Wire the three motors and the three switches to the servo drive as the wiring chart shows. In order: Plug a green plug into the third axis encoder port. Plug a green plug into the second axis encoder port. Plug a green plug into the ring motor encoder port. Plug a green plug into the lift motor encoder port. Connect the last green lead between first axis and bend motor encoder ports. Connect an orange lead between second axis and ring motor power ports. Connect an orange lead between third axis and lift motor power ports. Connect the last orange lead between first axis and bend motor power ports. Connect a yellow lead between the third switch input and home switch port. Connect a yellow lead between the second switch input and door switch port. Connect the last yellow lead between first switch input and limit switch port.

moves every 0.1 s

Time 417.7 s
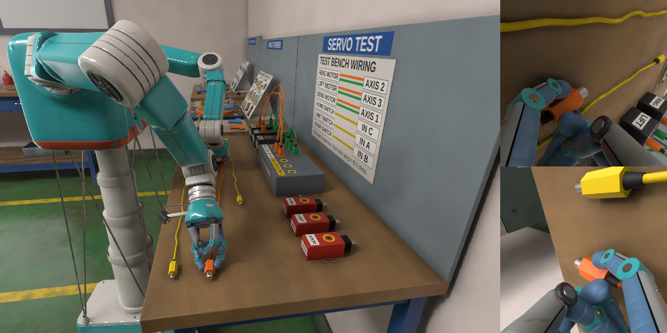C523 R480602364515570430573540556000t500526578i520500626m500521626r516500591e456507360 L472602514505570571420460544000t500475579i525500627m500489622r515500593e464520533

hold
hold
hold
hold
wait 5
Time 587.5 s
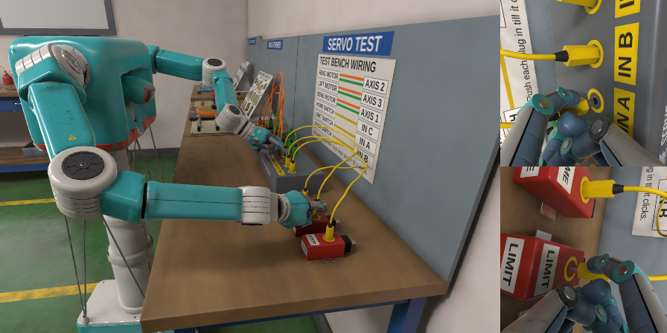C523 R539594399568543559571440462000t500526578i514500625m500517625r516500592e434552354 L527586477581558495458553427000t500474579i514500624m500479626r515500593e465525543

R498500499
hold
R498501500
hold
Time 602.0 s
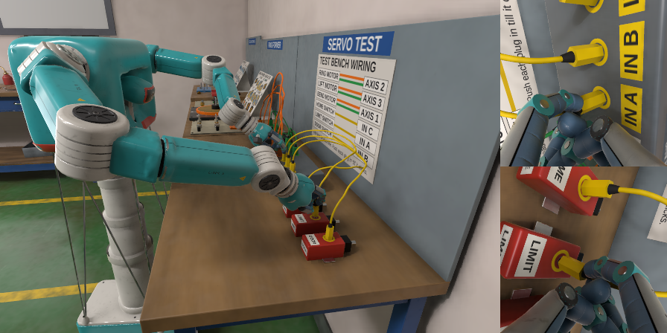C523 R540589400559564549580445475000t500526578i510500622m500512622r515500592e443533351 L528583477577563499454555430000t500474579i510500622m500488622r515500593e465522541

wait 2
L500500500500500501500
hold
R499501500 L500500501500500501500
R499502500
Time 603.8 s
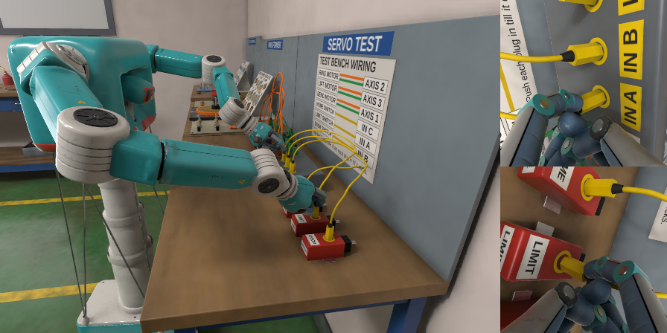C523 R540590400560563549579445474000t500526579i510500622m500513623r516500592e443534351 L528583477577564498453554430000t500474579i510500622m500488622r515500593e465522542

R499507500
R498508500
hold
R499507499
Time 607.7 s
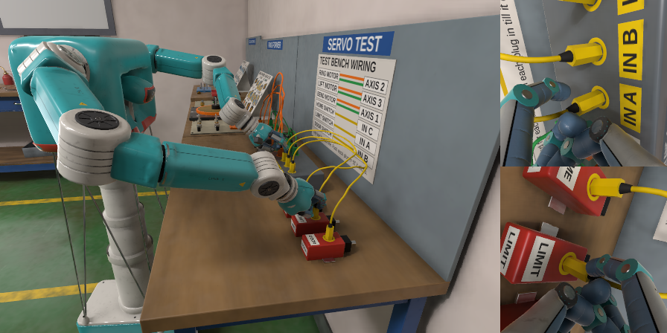C523 R540592400560564548580445475000t500526579i513500622m500516623r516500592e443535351 L528584477576565499453554430000t500474579i525500623m500475623r515500593e465522542

R499500500i506500499m500506499
Ri506500499m500506499
Ri506500499m500506499
Ri509500501m500506501
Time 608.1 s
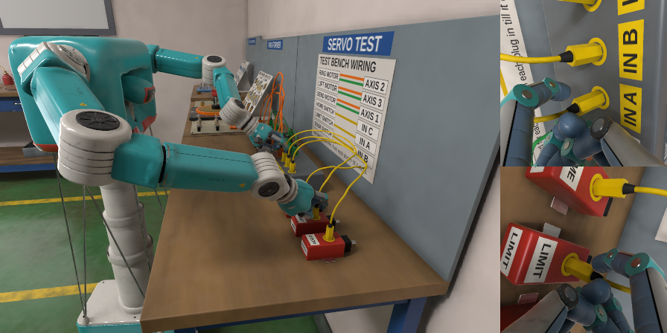C523 R540592400559564548580445475000t500526578i520500621m500523622r515500592e443535352 L528584477576565499453554430000t500474579i525500623m500475623r515500592e465522542

Ri507500502m500504501
Ri504500502m500502501
Rm500500501
Ri500500501
hold
L498497500
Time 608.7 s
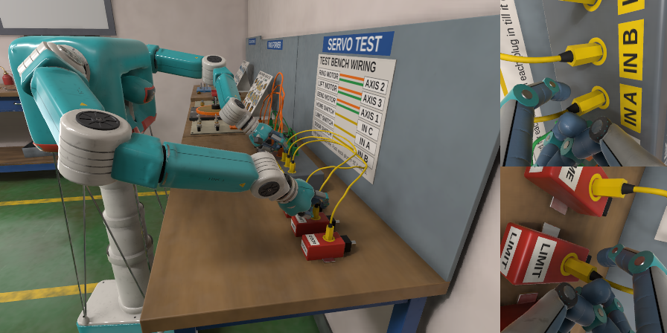C523 R540592400559564548580445475000t500526579i526500623m500525623r516500591e443535352 L528584478576565499453554430000t500474579i525500623m500475623r515500593e465522542

R496496497 L494495500
R492492494501500499500 L489492500
R488488491 L483489500500500499500
R484487487 L479487501
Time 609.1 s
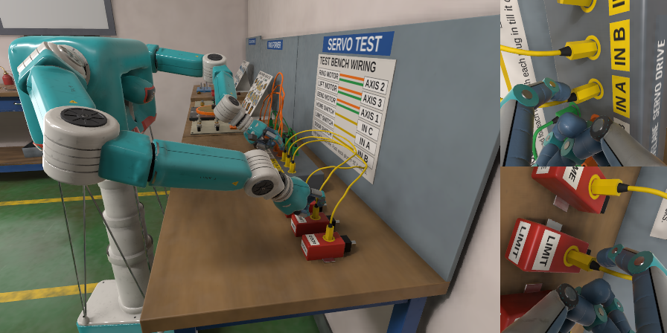C523 R536589397560563549579445474000t500526578i525500623m500525623r515500592e440534349 L522581478577564499454554430000t500474579i525500623m500475623r515500592e465520544

R481486484500500499500 L476486501
R480483483 L473484500e501488506
R479483484 L472483500
R479483484 L472483501
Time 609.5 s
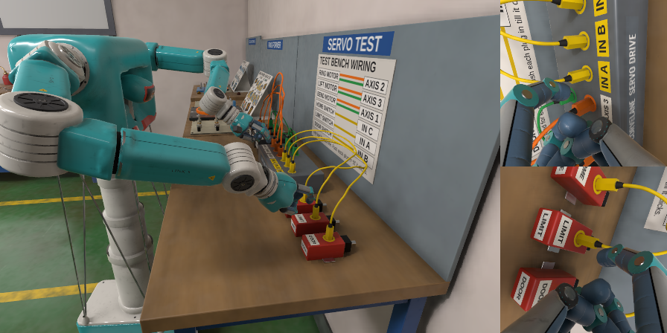C523 R528582389561563549579444474000t500526578i525500623m500525623r516500592e431527342 L511574478577564499454554430000t500474579i525500623m500475623r515500593e466516546

R479484484 L473484502e501490504
R481482484 L476485501
R488488491 L485491500
R496495498 L495496500
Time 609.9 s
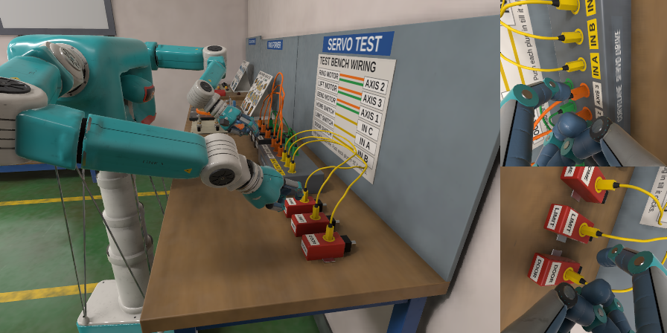C523 R521577384561563549579444474000t500526578i525500623m500525623r516500591e423521337 L503570478577564499454554430000t500474579i525500623m500475623r515500592e466513547

hold
hold
R490490493t500488523i492500500m500493500r494500512 L489492500t500512522i494500501m500506500r491500514
R482482487t500461542i501500500m500501500r460500531 L479486501t500538539i502500500m500498500r466500528
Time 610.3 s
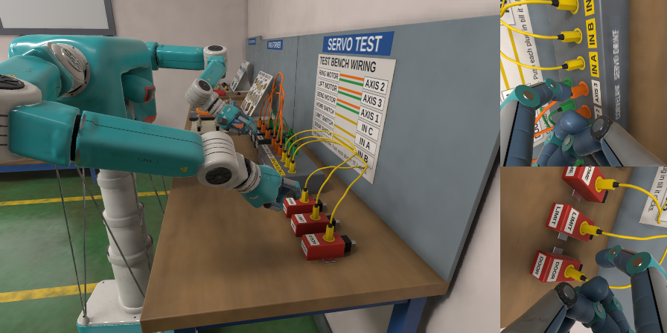C523 R519575382561563549579444474000t500523586i522500624m500522624r512500601e422520336 L500568478577564499453554430000t500477587i523500623m500477623r510500602e466513547

R479477486t500445542i510500500m500511500r455500528 L476484501t500558541i512500500m500488500r452500527e500491500
R481476488t500439529i521500500m500521500r454500515 L478486500t500561529i521500500m500479500r458500514
R484477488t500458509i521500500m500521500r467500504 L480488500t500540509i520500500m500480500r466500504
R486480490t500479501 L482490501t500521501
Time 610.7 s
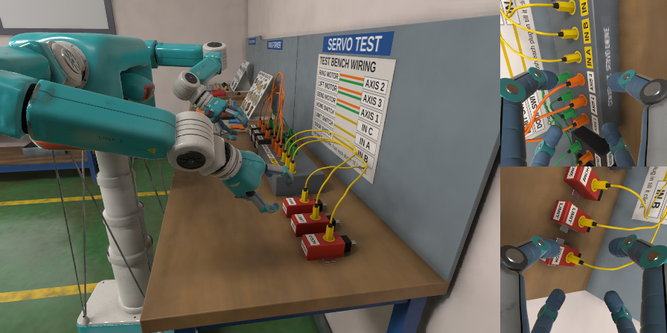C523 R511566376561563549579444474069t500459624i542500624m500542624r461500624e413510334 L491563478577564499453554430069t500540624i542500623m500458623r461500623e466510547

R489482493 L486491501
R493487495t500497499r495500499 L490494501e501495498
R497493498t500498500e498494501 L495497500
hold
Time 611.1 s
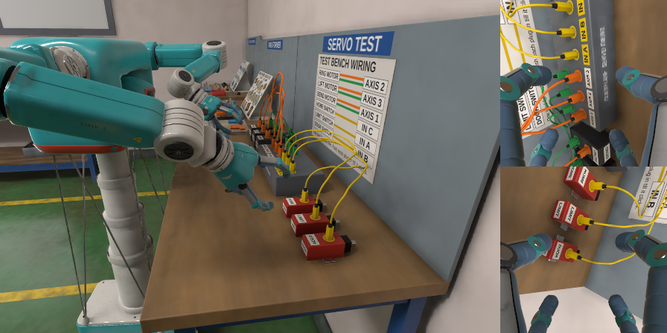C523 R509562375561563549579444474078t500454623i546500623m500546623r454500623e410505333 L488561478577564499454554430079t500546623i546500623m500454623r453500623e466508546

hold
hold
hold
L499498500
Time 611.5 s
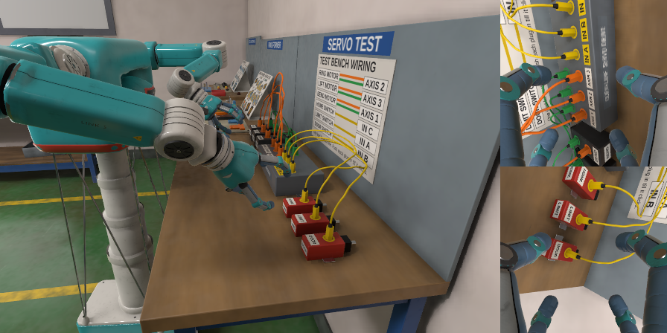C523 R509562375560563549579444474079t500454623i546500623m500546623r453500623e410505333 L488561478577564499454554430079t500546623i546500623m500454623r453500623e466508546

R499498500 L499498500
hold
hold
hold
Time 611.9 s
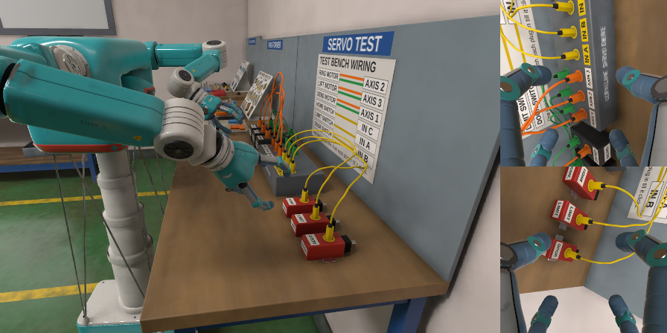C523 R509562375560563549579444474079t500454623i546500623m500546623r453500623e410505333 L488561478577564499454554430079t500546623i546500623m500454623r453500623e466508546

done
